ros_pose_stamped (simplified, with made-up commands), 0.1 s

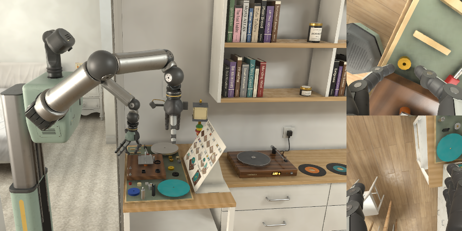R 571 -198 453, 0 0 -100, 0 100 0, 126, tips 0 -75 145, 23 74 147, 0 74 147, -23 74 147. L 340 495 46, -4 -2 -100, 88 48 -5, 31, tips 0 26 145, 23 -101 131, 0 -23 146, -23 -101 131. Base. Camera 519 -1475 954, 4 95 -32, 100 -3 2
right_pose: {position: {x: 0.5709, y: -0.1983, z: 0.4528}, orientation: {x: 0.000, y: -1.000, z: 0.001, w: 0.001}}
right_gripper: {position: 0.1261}
right_thumb: {thumb_x: 0.0000, thumb_y: -0.0753, thumb_z: 0.1451}
right_index: {index_x: 0.0230, index_y: 0.0736, index_z: 0.1467}
right_middle: {middle_x: 0.0000, middle_y: 0.0736, middle_z: 0.1467}
right_ring: {ring_x: -0.0230, ring_y: 0.0736, ring_z: 0.1467}
left_pose: {position: {x: 0.3402, y: 0.4954, z: 0.0465}, orientation: {x: -0.510, y: -0.860, z: 0.021, w: 0.014}}
left_gripper: {position: 0.0308}
left_thumb: {thumb_x: 0.0000, thumb_y: 0.0258, thumb_z: 0.1447}
left_index: {index_x: 0.0230, index_y: -0.1007, index_z: 0.1310}
left_middle: {middle_x: 0.0000, middle_y: -0.0227, middle_z: 0.1464}
left_ring: {ring_x: -0.0230, ring_y: -0.1006, ring_z: 0.1310}
base: {forward: 0.0000, left: 0.0000, turn_left: 0.000}

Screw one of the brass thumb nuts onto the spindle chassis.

right_pose: {position: {x: 0.5710, y: -0.1982, z: 0.4527}, orientation: {x: 0.000, y: -1.000, z: 0.001, w: 0.001}}
left_pose: {position: {x: 0.3400, y: 0.4948, z: 0.0322}, orientation: {x: -0.510, y: -0.860, z: 0.021, w: 0.013}}
left_gripper: {position: 0.0313}
left_thumb: {thumb_x: 0.0000, thumb_y: 0.0252, thumb_z: 0.1446}
left_index: {index_x: 0.0230, index_y: -0.1027, index_z: 0.1290}
left_middle: {middle_x: 0.0000, middle_y: -0.0233, middle_z: 0.1465}
left_ring: {ring_x: -0.0230, ring_y: -0.1026, ring_z: 0.1290}
base: {forward: -0.0001, left: 0.0000, turn_left: 0.000}
